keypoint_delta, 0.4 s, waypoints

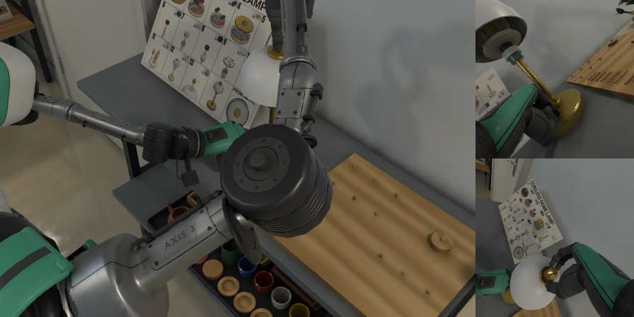R 76 454 750, 3 100 -1, 16 0 99, 28, tips 15 26 124, 24 69 126, 6 68 126, -10 42 59, -22 40 54. L 36 747 736, 48 86 20, -79 52 -33, 0, tips 21 -44 80, 17 -51 125, 6 -44 75, -10 -40 66, -23 -39 60. Base. Camera 770, 1 71 71, 100 -1 0

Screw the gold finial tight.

R506504503527499511466500490t500500500i500499500m500499500r500500502l501498504 L503519503493503499493504499t501500500i500505498m500500499r500500501l500500500 B500500500
